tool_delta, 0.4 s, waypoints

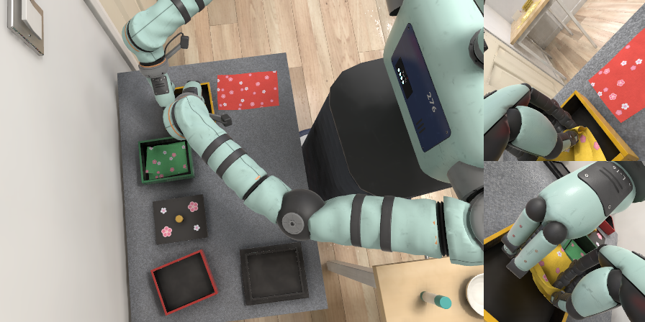R -186 870 328, 0 100 0, 16 0 -99, 0, tips 13 37 102, 18 47 104, 3 46 104. L -122 866 332, 0 100 0, 16 0 -99, 0, tips 13 -36 103, 18 -47 105, 4 -47 104. Base. Camera 918, -2 98 21, 100 2 0

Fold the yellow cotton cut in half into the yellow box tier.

R500498500t501507498i499494498m500500500 L501499500t501493497i499506498m500500500 B500500500
